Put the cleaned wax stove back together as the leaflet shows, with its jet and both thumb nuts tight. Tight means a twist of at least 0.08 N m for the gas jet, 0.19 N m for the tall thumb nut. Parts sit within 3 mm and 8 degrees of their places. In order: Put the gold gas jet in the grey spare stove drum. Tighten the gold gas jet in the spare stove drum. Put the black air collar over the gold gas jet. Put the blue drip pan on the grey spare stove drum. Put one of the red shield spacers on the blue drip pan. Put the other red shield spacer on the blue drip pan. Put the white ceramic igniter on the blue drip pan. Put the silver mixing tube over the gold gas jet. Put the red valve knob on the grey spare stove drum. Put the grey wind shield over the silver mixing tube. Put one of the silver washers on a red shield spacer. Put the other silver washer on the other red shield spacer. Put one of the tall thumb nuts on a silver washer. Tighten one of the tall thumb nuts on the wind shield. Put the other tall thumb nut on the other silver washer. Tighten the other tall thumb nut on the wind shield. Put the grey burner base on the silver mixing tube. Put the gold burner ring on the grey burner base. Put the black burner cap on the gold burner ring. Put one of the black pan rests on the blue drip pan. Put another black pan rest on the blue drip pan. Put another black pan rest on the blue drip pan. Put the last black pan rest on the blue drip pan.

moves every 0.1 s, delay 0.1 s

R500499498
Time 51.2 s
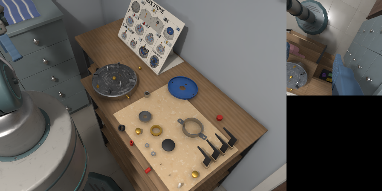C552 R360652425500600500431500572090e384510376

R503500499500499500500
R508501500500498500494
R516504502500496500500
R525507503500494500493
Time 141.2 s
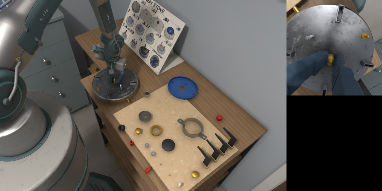C552 R458711437490599503405490530016e452556408

R501500500500514501500
R501500500500515501500
R501500500500516500500
R501500500500516500500
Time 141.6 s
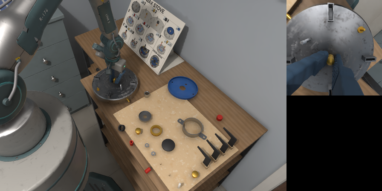C552 R459711438491599505414490549016e452555408

R501500500501515501500
R501500500501515501500
R501500500500515500500
R501500500500516500500
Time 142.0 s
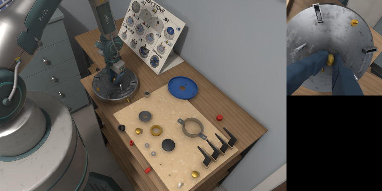C552 R459711438492599507427489567016e452555408

R501500500500516500500
R502500500500515500500
R502500500501515501500
R502500500501515500500
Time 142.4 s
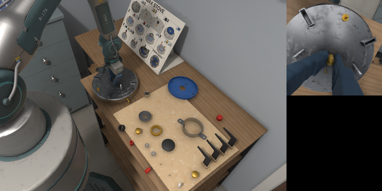C552 R459711439494599508444490582016e452555408

R502499500501515500500
R501499500500514500500
R501500500500511500500
R501500500501508500500
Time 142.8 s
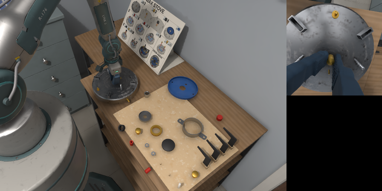C552 R460711439496600509463490592016e451555409

hold
hold
hold
R501500500501503501500
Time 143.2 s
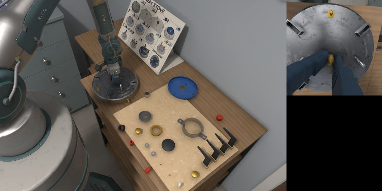C552 R460711439497599510467490594016e451555409

R502499500500507501500
R502499500500510501500
R502499500501511500500
R502499500501512500500
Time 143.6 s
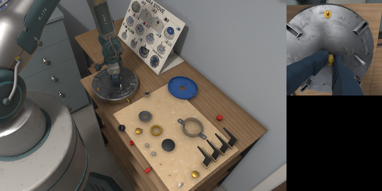C552 R460711439497599510478490597016e451555409

R503499500501513500500
R503499500501514500500
R502499500501514500500
R502499500500514500500
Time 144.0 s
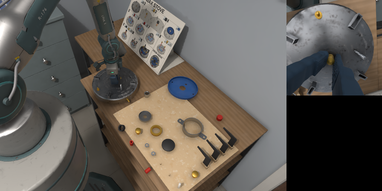C552 R461711439499599511497489599016e451555409

R502499500500514500500
R502499499500513499500
R502499499501513499500
R501499499501514500500
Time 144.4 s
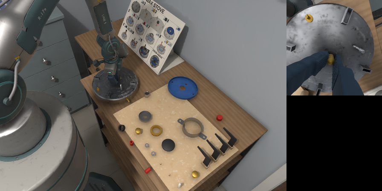C552 R461711439501599510517490598015e450555409

R501499499500514500500
R501499499500513500500
R501499499500513500500
R501499500500511500500
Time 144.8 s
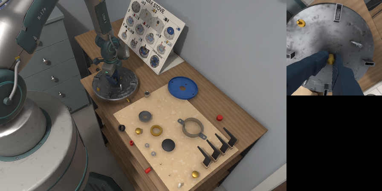C552 R462711439503599510536490593015e450555409

R501499500500507499500
R500499500500504499500
hold
hold
